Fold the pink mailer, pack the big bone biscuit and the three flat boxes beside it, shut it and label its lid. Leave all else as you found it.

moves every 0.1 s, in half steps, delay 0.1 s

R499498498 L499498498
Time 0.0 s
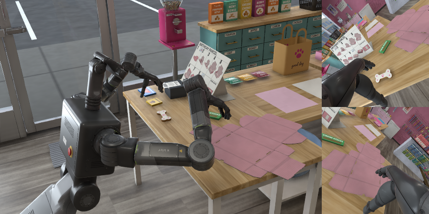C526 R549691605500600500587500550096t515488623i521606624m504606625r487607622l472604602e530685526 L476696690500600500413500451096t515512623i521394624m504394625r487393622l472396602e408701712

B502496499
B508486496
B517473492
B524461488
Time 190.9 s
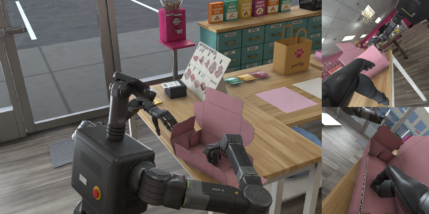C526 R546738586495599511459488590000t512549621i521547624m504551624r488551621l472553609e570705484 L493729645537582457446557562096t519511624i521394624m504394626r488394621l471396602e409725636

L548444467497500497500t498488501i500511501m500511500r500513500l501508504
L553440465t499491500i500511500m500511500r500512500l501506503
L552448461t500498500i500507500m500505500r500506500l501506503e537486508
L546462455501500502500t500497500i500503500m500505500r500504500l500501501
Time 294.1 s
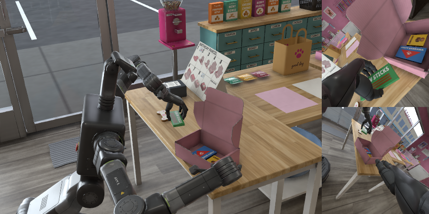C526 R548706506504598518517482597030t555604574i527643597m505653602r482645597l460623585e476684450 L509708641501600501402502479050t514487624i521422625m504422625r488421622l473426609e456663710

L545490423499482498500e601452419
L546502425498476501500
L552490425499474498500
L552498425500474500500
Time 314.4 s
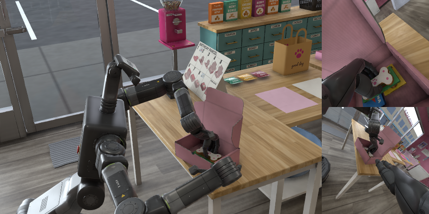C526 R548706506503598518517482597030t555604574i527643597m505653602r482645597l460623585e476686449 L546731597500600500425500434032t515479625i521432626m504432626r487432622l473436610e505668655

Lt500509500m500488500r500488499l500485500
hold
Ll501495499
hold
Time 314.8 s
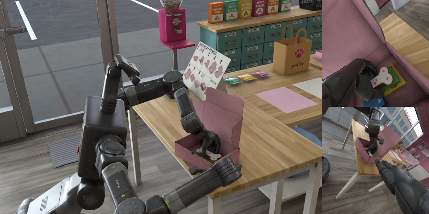C526 R548706506503598517517482597030t555604574i527643597m505653602r482645597l460623585e476686449 L546731597500600500425500434059t515491625i521416626m504416626r488417621l472416610e505668655

hold
hold
L498496501
hold
hold
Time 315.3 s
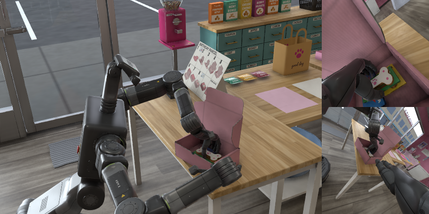C526 R548706506503598517517482597030t555604574i527643597m505653602r482645597l460623585e476686449 L546731597500600500425500434060t515491625i521416626m504416626r487415621l473413609e505668655

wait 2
Rt503499501i500499502
Rt518484510i498492510m500494506r501498502
Rt522456528i496480518m499480516r502490509l502497503
Rt504427543i495472521m499472518r503482515l506492509
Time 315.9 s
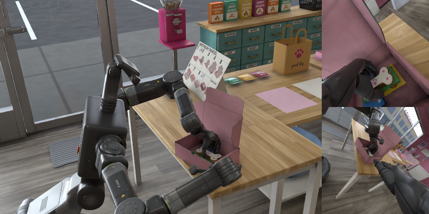C526 R548706506503598517517482597033t565597579i526640602m505650605r482644598l460623585e476686449 L546731597500600500425500434060t515491625i521416626m504416626r487415621l473413609e505667655

Rt462410542i496475517m499463517r504476517l509486514
Rt442423524i498483509r504473515l510483514
Rt455454507m500483505r502481509l506489508
Rt475478497m500493501r501488505l503495504
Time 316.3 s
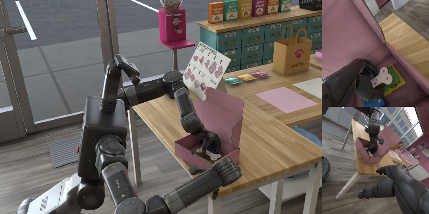C526 R548706506503598517517482597094t532501626i521608623m504611625r487615619l470606601e476686449 L546731597500600500425500434060t515491625i521416626m504416626r487415621l473413609e505667655

Rt490492498
hold
Rt497507501i500491502m500494500r500494500l501497502 L497482503
Rt499513501i500485501m500489500r500489500l501492504 L497452503
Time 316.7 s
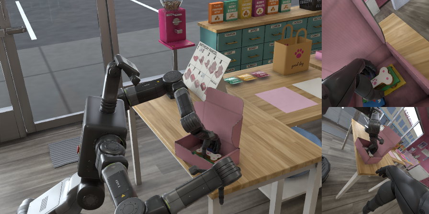C526 R548706506503598517517482597096t516488623i521606624m504607625r487607622l471604602e476686449 L546731597500600500425500434060t515491625i521416626m504416626r487415621l473413609e505667655

Rt499514501i500485501m500488500r500488500 L497426503
Ri500489500m500488500r500488500l501492504 L499410503
Rt500505500i500489500m500488500r500488500l500494503 L496418506500502500500e486456503
Ri500496500m500488500r500488500l500490503 L489440510500508500500
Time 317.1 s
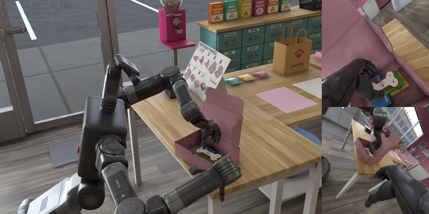C526 R548706506503598518517482597072t515504627i521588626m504592625r488592622l472595607e476686449 L545715597501600500425500434060t515491625i521416626m504416626r487415621l473413609e504661656

Rt500501498i500496500m500495500r500495500l500491502 L469464521500516500500
Rt500507500i500497500m500495500r500495500l500495500 L443474543500522500500e463460559
R499496509500498500500t500502500i500498500m500499500l500498499e505494502 L422482563500524500500
R502496523502492499500t501513500i500493499m500495499l499500498 L415486574500526500500e443476594
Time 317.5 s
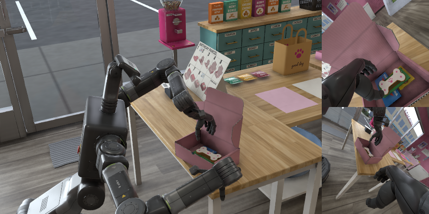C526 R548706506503598518517482597060t515507625i521582626m504583625r488583622l473582611e476686450 L538708603501600500417501444060t515491625i521416626m504416626r487415621l473413609e498654663

R509504539503486501500t500502500i500499500m500498500l499505498 L424500579501528504500
R516496552502482499500t500504500l499505498 L439490580501530502500
R513500557502478499500l500501499 L441498582501530502500
R514496559504478501500 L443496581500528500500
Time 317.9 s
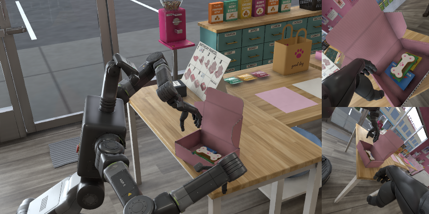C526 R551706516501598520505480598053t515513625i521580626m504580625r488581622l472585609e485687454 L521707621500600500406500465060t515491625i521416626m504416626r487415621l473413609e481654690

R511498556504478501500 L445494578500528500500
R509500552504478501500 L449494579500528500500
R507500551504478499500 L455494585501526502500
R509498550504478499500 L466498592501520502500
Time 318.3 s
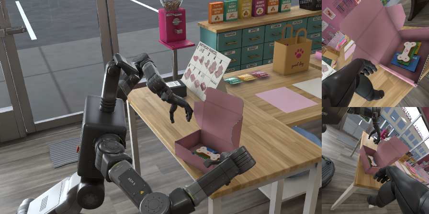C526 R552707526497597522491477597052t515513625i521580626m504580625r488581622l473583609e493689459 L512706635501600500402501481060t515491625i521416626m504416626r487415621l473413609e465660704

R509498552503476501500 L481500600500516500500
R509498550503478501500 L497502602500514500500
R506500547504478501500 L507502595500516500500t500506500i500494500m500494500r500494500l500496500
R502502544504478499500 L515502580500520500500t500511500i500488500m500489500r500489500l500491498
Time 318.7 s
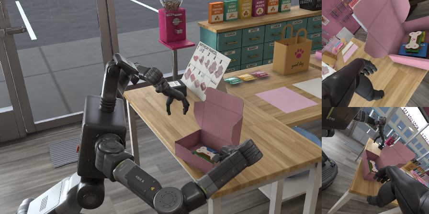C526 R554707536493597524476475594052t515513625i521580626m504580625r488581622l473583609e503691467 L509707656500600500400500493061t515491625i521416626m504415626r487415621l473413609e440672716

R500500542504478499500 L522502564501526496500t500516500i500485500m500484500r500485500l499488496
R499500540506478498500 L528502558500530494500t501516498i500487499m501483500r500487500l500491496
R498500537507480495500 L531502553500534494500l500493496
R497500535510482492500 L535500551498536494500t500506499i500494499r500494500l499494497
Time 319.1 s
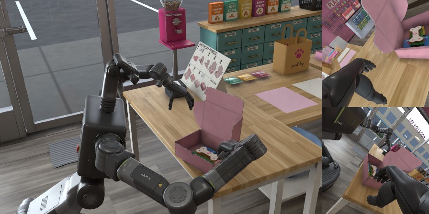C526 R555707545490596526461472588052t515513625i521580626m504580625r488581622l473583609e510693475 L514708669503600499401503513096t515509624i521399625m504397626r487398621l473401605e427679718

R497502533511482490500 L537500546498536494500r500496500
R497506533511482490500 L540500541499534492500l499496498
R495506534509484490500 L544500536499534492500
R494508532509484490500 L548500534497536492500
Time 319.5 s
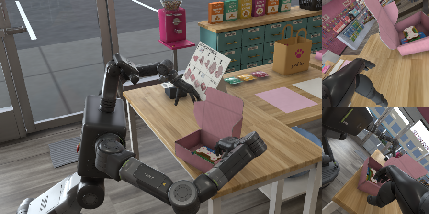C526 R554708553492594532448469579052t515513625i521580626m504580625r488581622l473583609e513695480 L523708679506600497407507537096t515512623i521396625m504394626r487393621l472396603e426680718

R493510530511482490500e511508513 L550500529495536493500
R494510525511482490500 L552500527495534491500e549494496
R494510525511484490500 L554500522495534491500
R492512526509486490500 L555496519493534492500
